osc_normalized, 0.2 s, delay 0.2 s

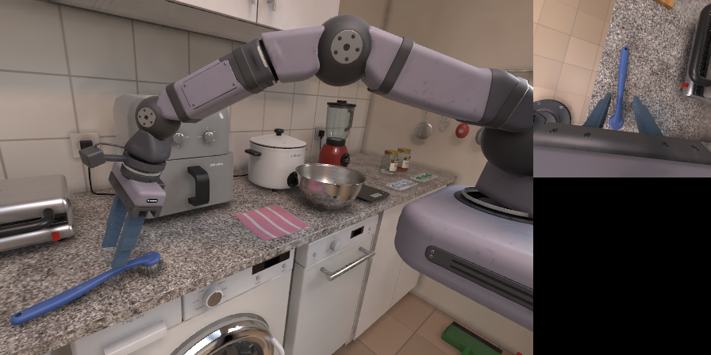R 510 477 80, 18 30 -94, 97 9 21, 50. Camera 2 533 389, 73 -61 -31, -62 -78 7

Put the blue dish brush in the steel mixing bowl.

[0.015, 0.046, -0.132, 0.021, 0.027, 0.000, 0.22]
